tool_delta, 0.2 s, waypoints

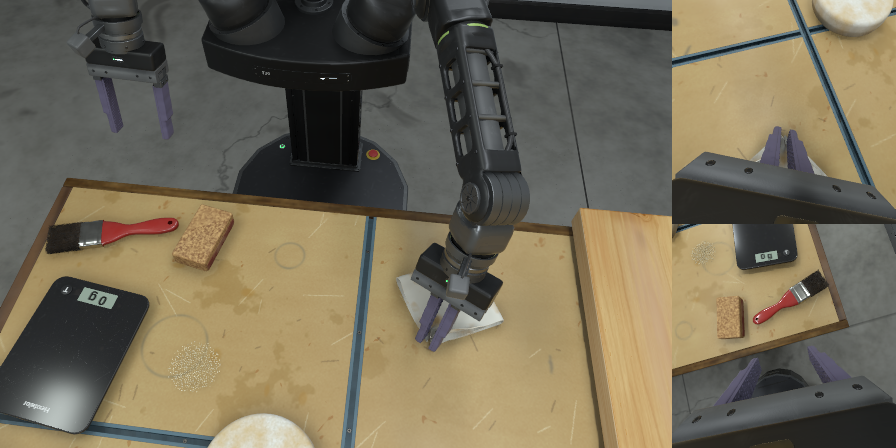R -330 661 643, -5 97 -26, -98 0 17, 80. L 142 777 314, -20 92 -32, -80 3 60, 12. Camera 1679, 0 83 56, 100 0 0

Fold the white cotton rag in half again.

R500500500 L503499495499499500518
